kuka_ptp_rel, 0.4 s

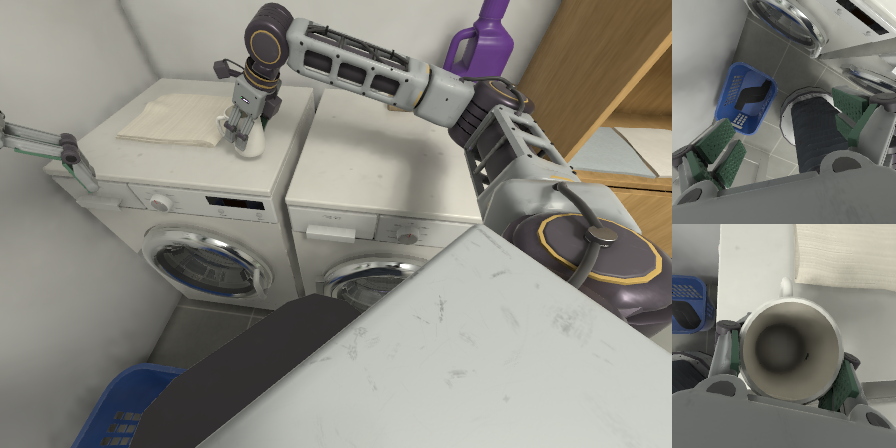R joints 78 55 -66 103 78 -76 17, 658 -215 82, 43 25 -87, 49 -87 -1, 70. L joints 118 41 -95 105 -66 98 -115, 494 117 186, 0 0 -100, 0 -100 0, 112. Torso joints 192. Camera 87 -47 422, 50 -38 -78, -61 -79 0

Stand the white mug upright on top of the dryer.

R: PTP_REL {A1 -0.30, A2 4.92, A3 1.98, A4 -3.01, A5 -0.05, A6 -1.04, A7 -0.22}
R: GRIP(48.7)
L: PTP_REL {A1 -0.21, A2 0.11, A3 -0.15, A4 0.25, A5 -0.22, A6 -0.28, A7 0.06}
SET_torso({t1 3.2})
